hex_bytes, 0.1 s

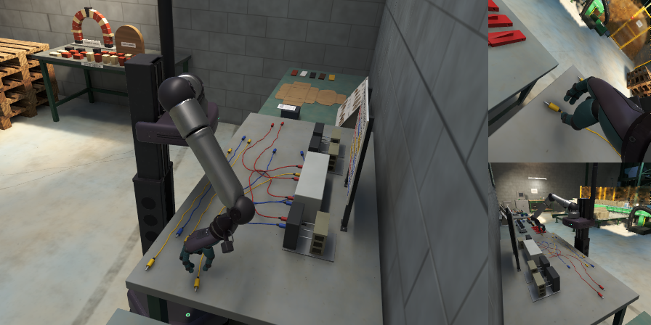R -94 794 738, 0 100 1, -100 0 3, 24, tips 15 27 124, 24 66 125, 7 67 125, -10 40 66, -22 39 60. Base. Camera 855, 3 51 86, 100 -5 0

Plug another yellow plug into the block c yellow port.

800803817800800800BF4800800800800800800800800800800800800800800800800800800
